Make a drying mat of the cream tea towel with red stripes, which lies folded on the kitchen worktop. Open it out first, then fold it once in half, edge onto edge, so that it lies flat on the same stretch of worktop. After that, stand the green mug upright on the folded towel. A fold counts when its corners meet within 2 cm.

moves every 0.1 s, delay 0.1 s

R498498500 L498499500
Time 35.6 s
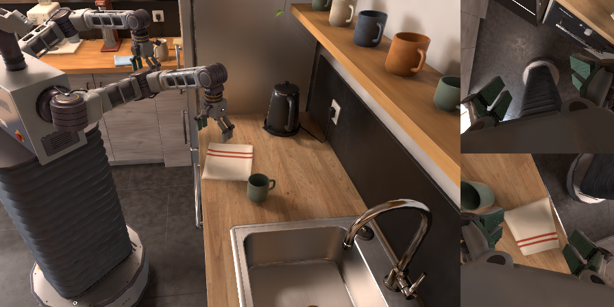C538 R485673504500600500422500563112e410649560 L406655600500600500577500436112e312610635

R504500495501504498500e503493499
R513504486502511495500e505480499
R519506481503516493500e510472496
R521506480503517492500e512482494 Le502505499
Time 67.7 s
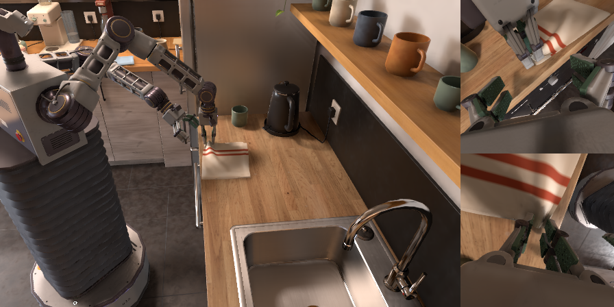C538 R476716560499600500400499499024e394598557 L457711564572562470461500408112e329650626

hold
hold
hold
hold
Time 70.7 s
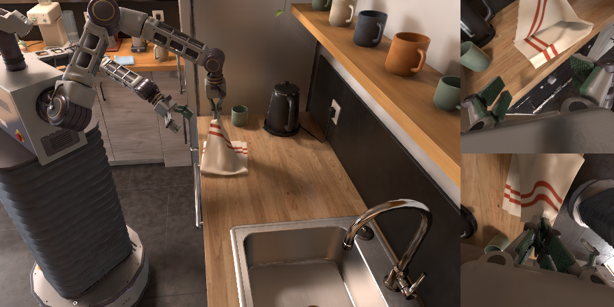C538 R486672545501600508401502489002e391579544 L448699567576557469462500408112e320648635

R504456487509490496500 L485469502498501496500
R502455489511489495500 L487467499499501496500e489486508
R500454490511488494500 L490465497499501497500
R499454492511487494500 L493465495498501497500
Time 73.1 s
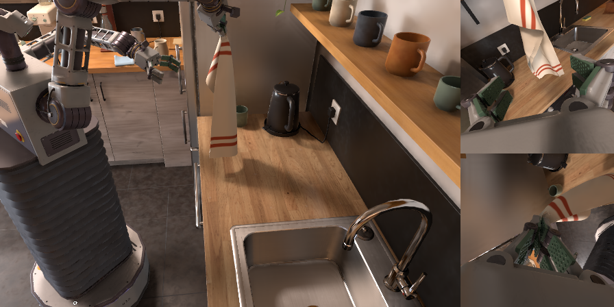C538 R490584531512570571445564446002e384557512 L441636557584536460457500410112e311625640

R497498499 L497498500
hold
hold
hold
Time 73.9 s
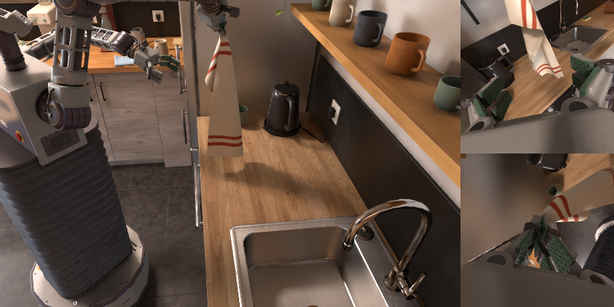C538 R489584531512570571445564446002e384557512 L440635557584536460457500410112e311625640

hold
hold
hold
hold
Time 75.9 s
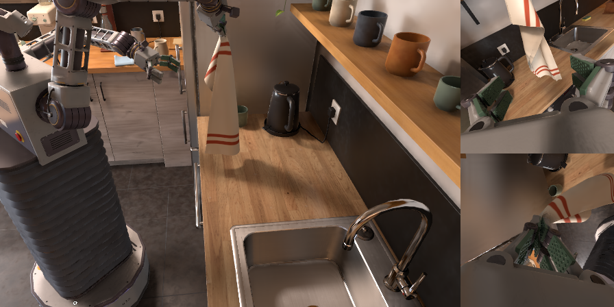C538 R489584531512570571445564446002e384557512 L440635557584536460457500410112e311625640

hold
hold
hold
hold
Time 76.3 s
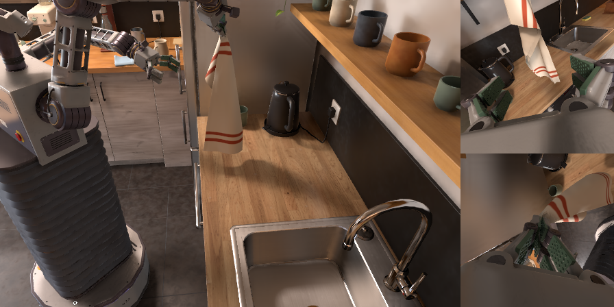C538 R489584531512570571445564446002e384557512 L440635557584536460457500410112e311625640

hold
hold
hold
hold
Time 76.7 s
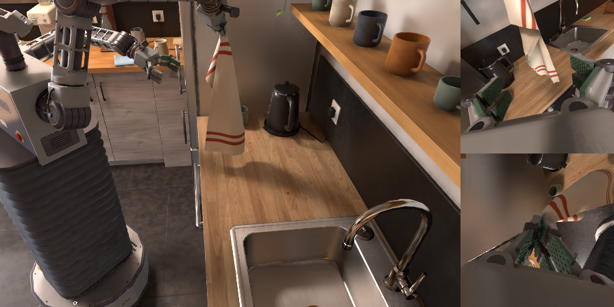C538 R489584531512570571445564446002e384557512 L440635557584536460457500410112e311625640

hold
hold
hold
hold
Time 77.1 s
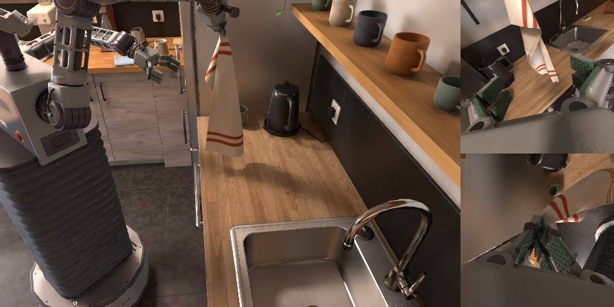C538 R489584531512570571445564446002e384557512 L440635557584536460457500410112e311625640

hold
hold
hold
hold
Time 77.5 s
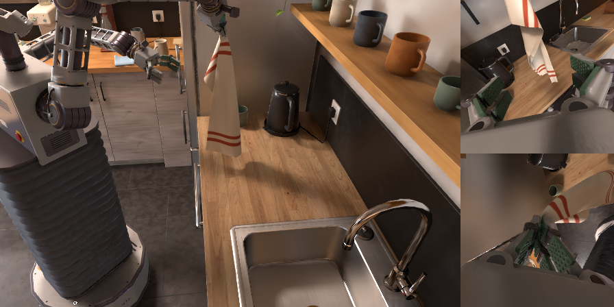C538 R489584531512570571445564446002e384557512 L440635557584536460457500410112e311625640

hold
hold
hold
hold
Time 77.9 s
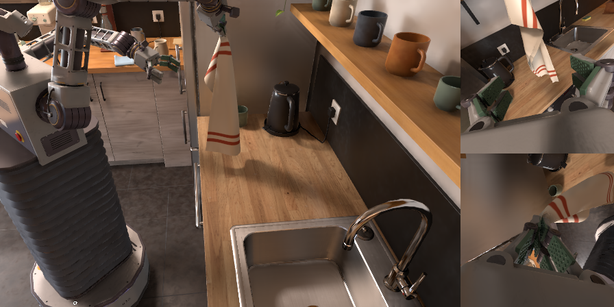C538 R489584531512570571445564446002e384557512 L440635557584536460457500410112e311625640

hold
hold
hold
hold
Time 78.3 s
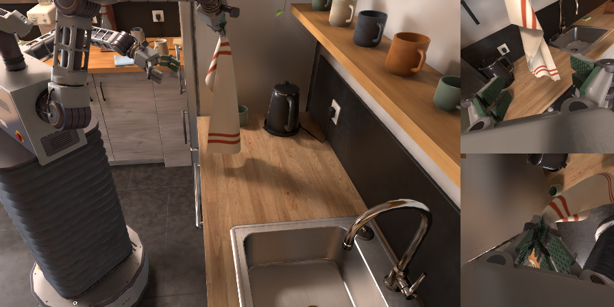C538 R489584531512570571445564446002e384557512 L440635557584536460457500410112e311625640

hold
hold
hold
hold
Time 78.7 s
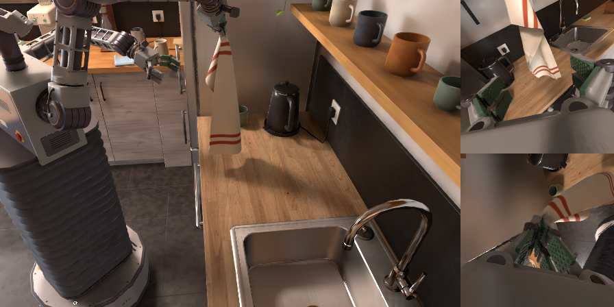C538 R489584531512570571445564446002e384557512 L440635557584536460457500410112e311625640

hold
hold
hold
hold
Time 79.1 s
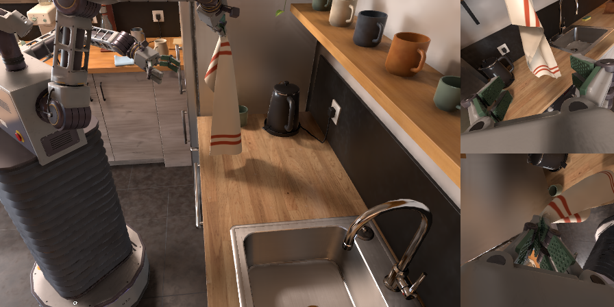C538 R489584531512570571445564446002e384557512 L440635557584536460457500410112e311625640

hold
hold
hold
hold
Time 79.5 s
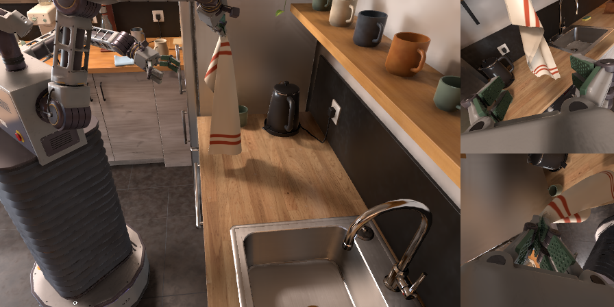C538 R489584531512570571445564446002e384557512 L440635557584536460457500410112e311625640

hold
hold
hold
hold
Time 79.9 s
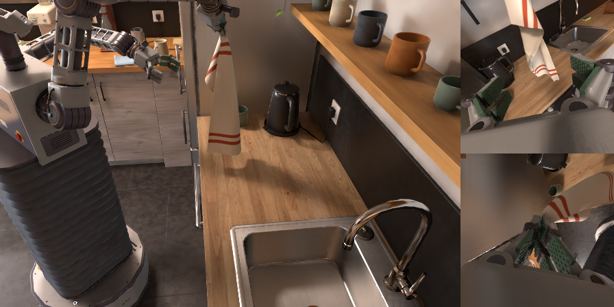C538 R489584531512570571445564446002e384557512 L440635557584536460457500410112e311625640

hold
hold
hold
hold
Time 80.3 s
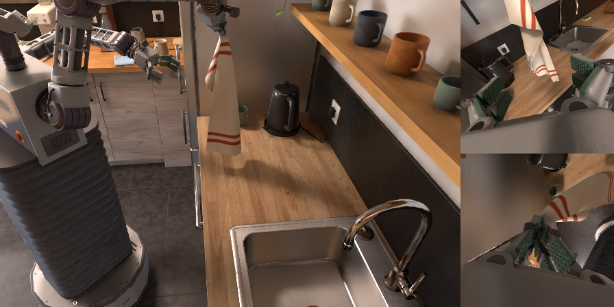C538 R489584531512570571445564446002e384557512 L440635557584536460457500410112e311625640

hold
hold
hold
hold
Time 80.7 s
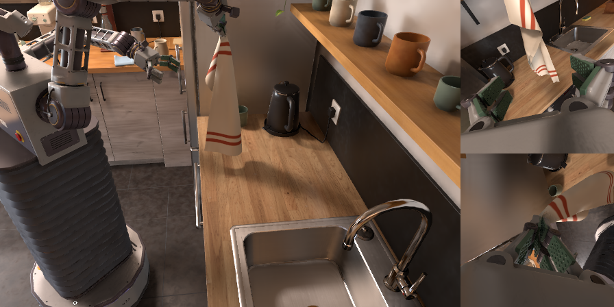C538 R489584531512570571445564446002e384557512 L440635557584536460457500410112e311625640

hold
hold
hold
hold
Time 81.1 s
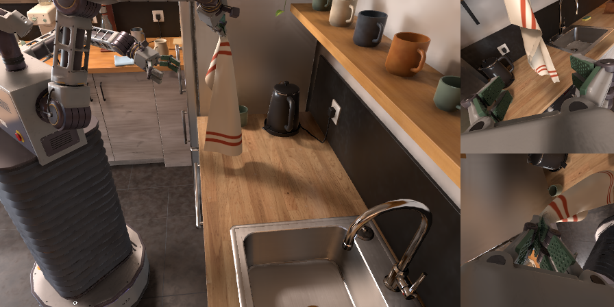C538 R489584531512570571445564446002e384557512 L440635557584536460457500410112e311625640

hold
hold
hold
hold
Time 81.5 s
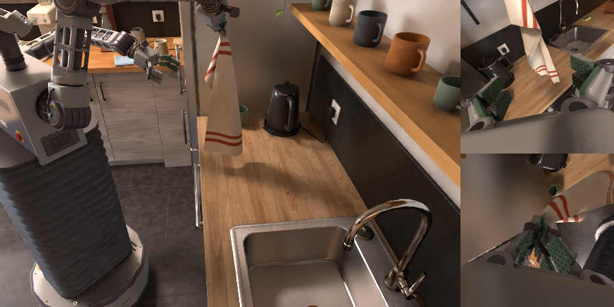C538 R489584531512570571445564446002e384557512 L440635557584536460457500410112e311625640

hold
hold
hold
hold
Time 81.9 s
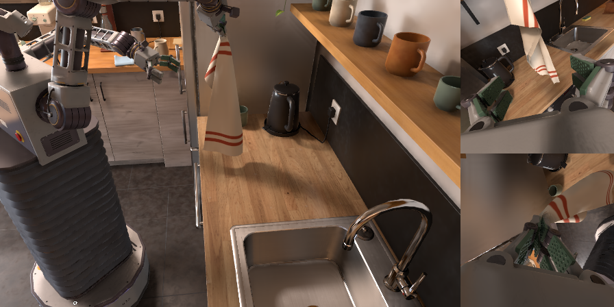C538 R489584531512570571445564446002e384557512 L440635557584536460457500410112e311625640

R498498500500499499500 L498500500
R497497500500497498500 L498502500
R497497499500497497500 L498503500
R497497499500497497500 L498502500500500499500
R497497499500497498500 L498502500
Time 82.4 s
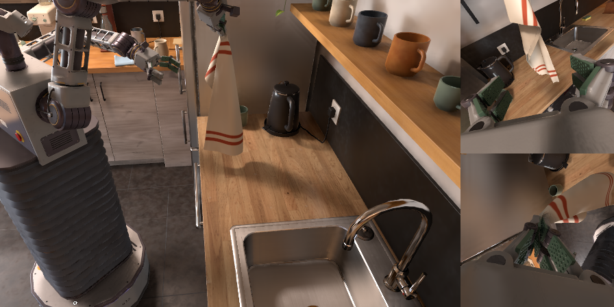C538 R489584531511570571448565445002e384557511 L440637557584536460457500410112e311626640

R497497499500497498500 L498503501499499499500
R497497499499496497500 L499504501
R497497500499496496500 L499504501e499502501
R497496500499495496500 L498505501500500499500e499502501
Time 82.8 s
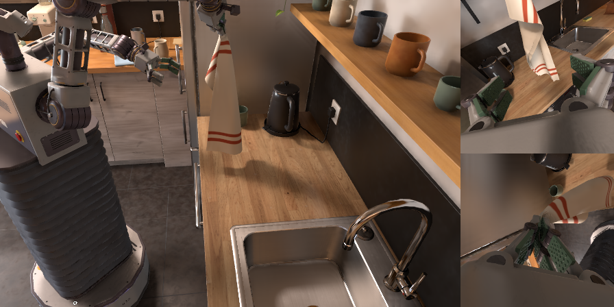C538 R489583531510570571453566442002e384557510 L440638557585535460457500410112e311628640

R497496499500494495500 L498506501
R497496498500493495500 L498507501499500498500
R496496498499493494500 L498508501
R496495499498492493500 L498509501499500498500
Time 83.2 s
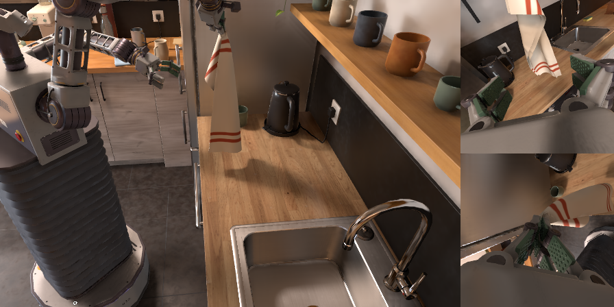C538 R489583531509569571463569438002e385557509 L440642558585533460457500410112e310630641

R496495499499492493500 L498509501
R496495499499491493500 L498510502499500498500
R496494498499491493500 L499510502
R496494498499490492500 L499512502499499498500
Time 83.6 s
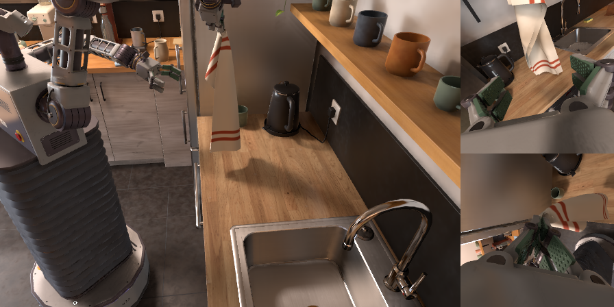C538 R488581530507570571478571433002e385556508 L440646559586530459457500410112e310636642

R496495498499489491500 L499513503499499497500
R496495499498488491500 L498515503
R496494499498488490500 L499515503499500498500
R496493498498487490500 L499515503499499497500
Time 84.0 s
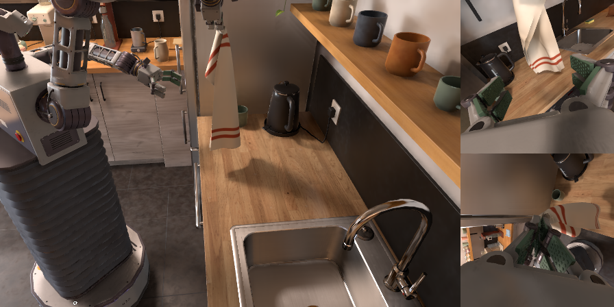C538 R487580530504571570501570429002e386556505 L441653560587527460458500409112e309646642

R495493498498487490500e505499492 L498515503499499497500
R496493498499487489500 L498516502499500497500
R496494498499487489500 L499516502499500497500
R496494498499486490500e508503502 L499516503499499498500
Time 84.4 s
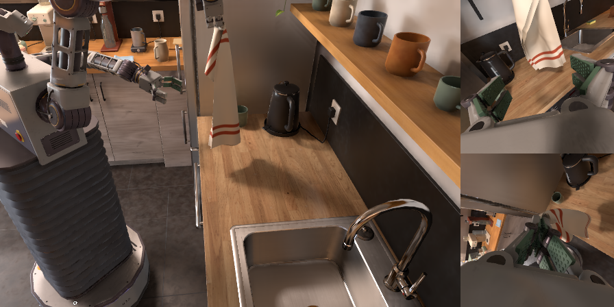C538 R486578529502572569523567429002e386555503 L441660561589523460459501409112e307654642

R497493499499486490500e510504506 L499516503498499498500
R498494499499487490500e509503503 L499517503498500497500
R497494499500487490500 L499516503499500497500
R497493498500486490500 L498515503499499497500
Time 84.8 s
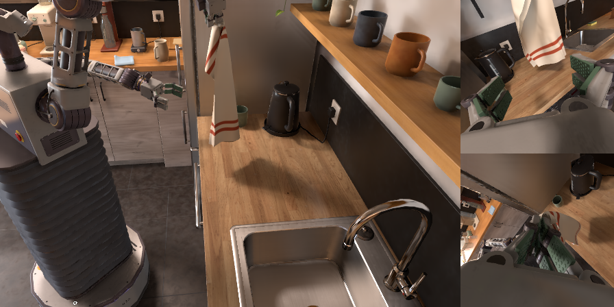C538 R486576528499573568547560435002e388556503 L441668563590519460459500409112e305664640

R497493498500487491500 L498514502499499497500
R498494499500488491500 L498514502
R498495499500488491500 L499513503499500498500
R498495499500489492500 L499513503499499498500
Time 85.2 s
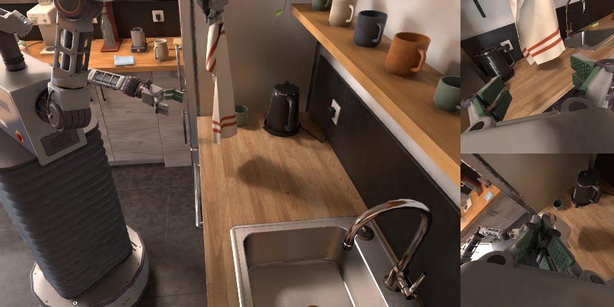C538 R485574528496574567566552446002e390556501 L441675564591515460460500408112e303673638

R498495499500490493500 L499512502499499498500
R497495499500491493500 L498511501499500498500
R497494499500491493500 L498510502499500498500
R498495500500491494500 L498508502499500498500
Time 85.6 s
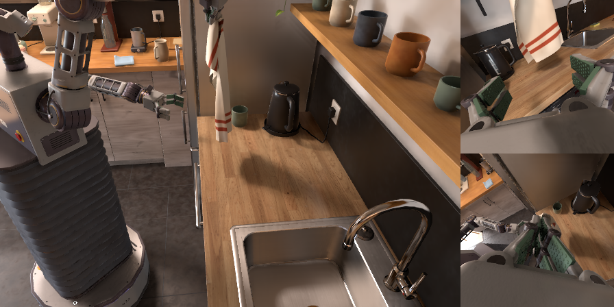C538 R486572527494575566579544458002e391556499 L442681565591512461460500408112e301679636

R498496500500492494500 L499508502500499498500
R498496499500493495500 L499508502
R498496499500494496500 L499506501499500499500
R498496499500494496500 L498505501499500499500
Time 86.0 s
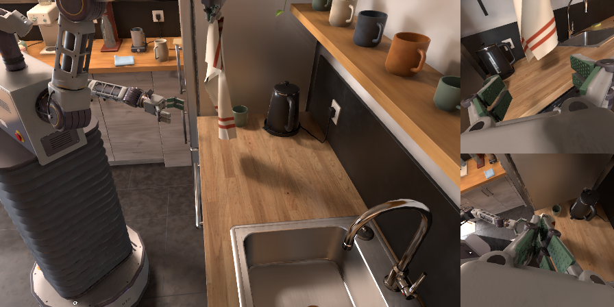C538 R486571527493575565587537468002e392556498 L442685566592510461461501408112e299684634

R497496500500495496500 L498505500499500499500
R497496500500496497500 L499503501
R498497500500497497500 L499502501500500499500
R498498499500497497500 L498502501
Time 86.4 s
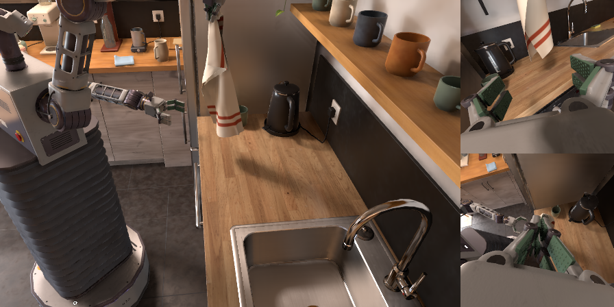C538 R485570527492576565591532474002e393556497 L442688566592508461461500408112e298686633

R498497499500497498500 L498503500500500499500
R498497499500497498500 L499502500
R498497499500497498500 L499501500
L498500500
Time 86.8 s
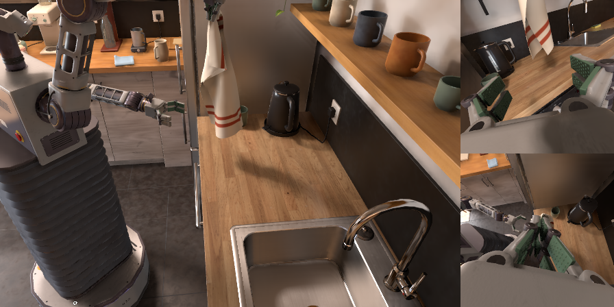C538 R486570527491576564593529478002e394556496 L442689567592508461461500408112e297688632

hold
hold
hold
hold
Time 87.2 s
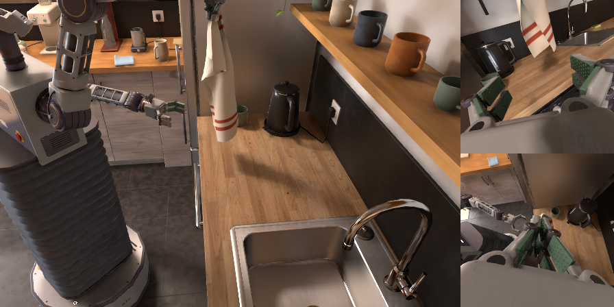C538 R486570527491576564594528480002e394556496 L442690567592507461461500408112e297688632

hold
hold
hold
hold
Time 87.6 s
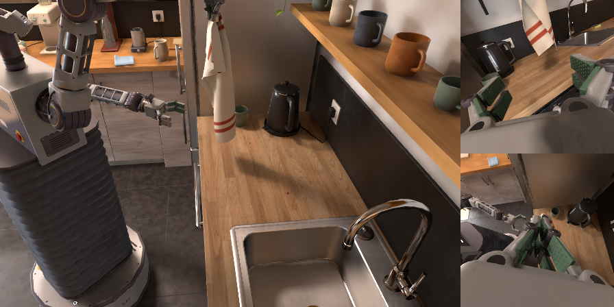C538 R486570527491576564594528480002e394556496 L442690567592507461461500408112e297688632

hold
hold
hold
hold
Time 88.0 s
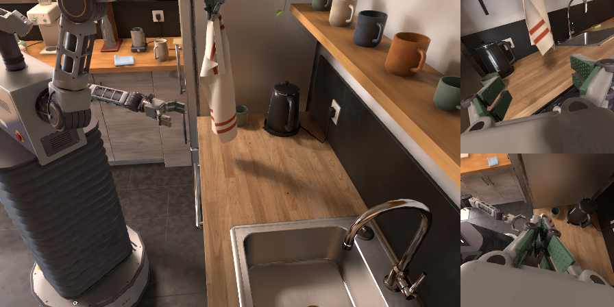C538 R486570527491576564594528480002e394556496 L442690567592507461461500408112e297688632

hold
hold
hold
hold
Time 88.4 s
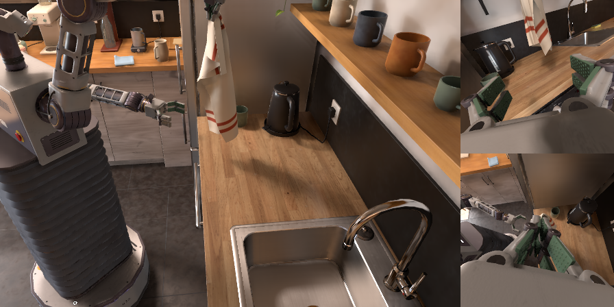C538 R486570527491576564594528480002e394556496 L442690567592507461461500408112e297688632

hold
hold
hold
hold
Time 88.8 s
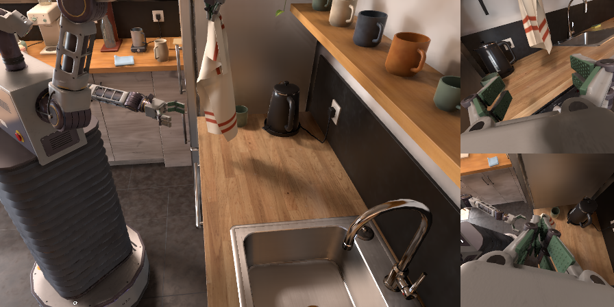C538 R486570527491576564594528480002e394556496 L442690567592507461461500408112e297688632

hold
hold
hold
hold
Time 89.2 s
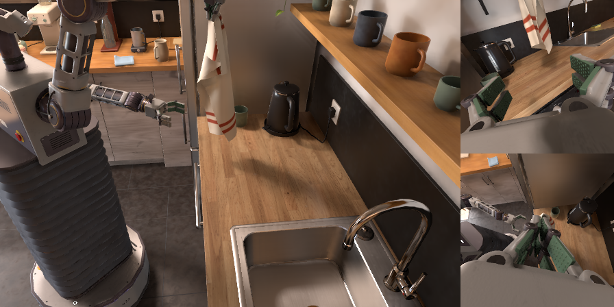C538 R486570527491576564594528480002e394556496 L442690567592507461461500408112e297688632

hold
hold
hold
hold
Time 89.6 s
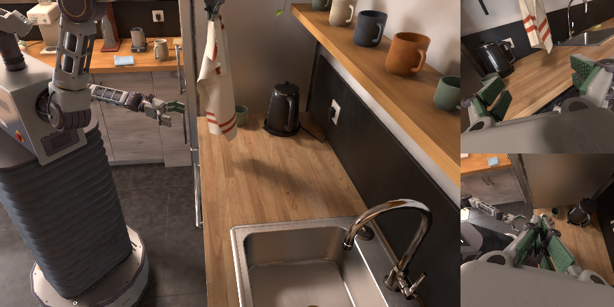C538 R486570527491576564594528480002e394556496 L442690567592507461461500408112e297688632

hold
hold
hold
hold
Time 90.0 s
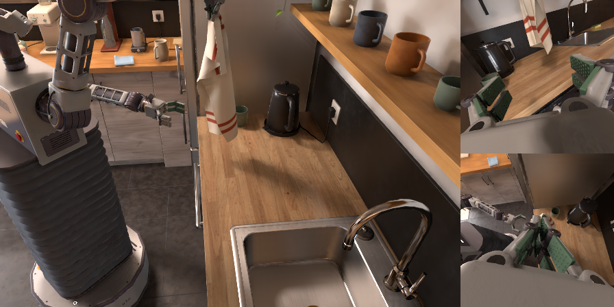C538 R486570527491576564594528480002e394556496 L442690567592507461461500408112e297688632

hold
hold
hold
hold
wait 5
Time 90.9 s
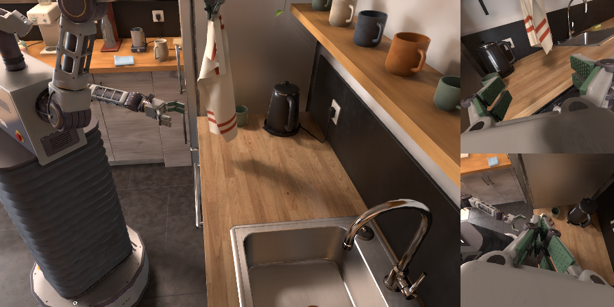C538 R486570527491576564594528480002e394556496 L442690567592507461461500408112e297688632

hold
hold
hold
hold
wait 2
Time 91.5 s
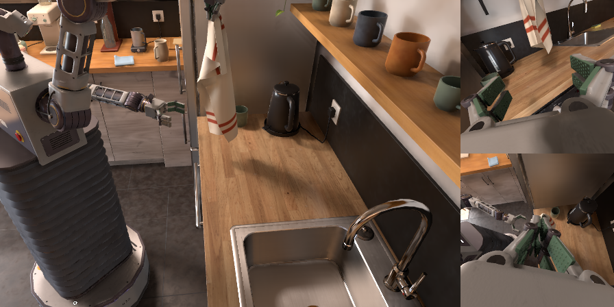C538 R486570527491576564594528480002e394556496 L442690567592507461461500408112e297688632

hold
hold
hold
hold
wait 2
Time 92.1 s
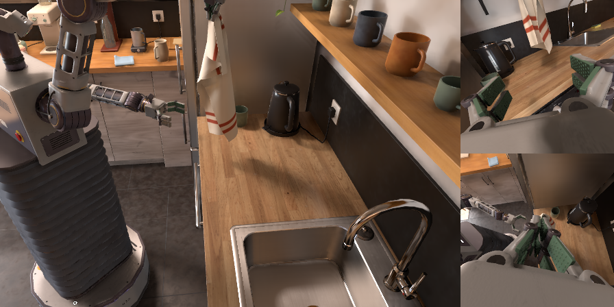C538 R486570527491576564594528480002e394556496 L442690567592507461461500408112e297688632

hold
hold
hold
hold
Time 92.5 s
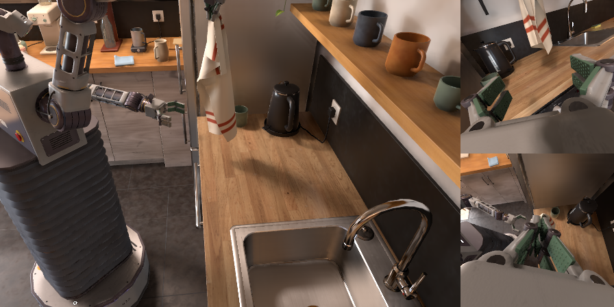C538 R486570527491576564594528480002e394556496 L442690567592507461461500408112e297688632

hold
hold
hold
hold
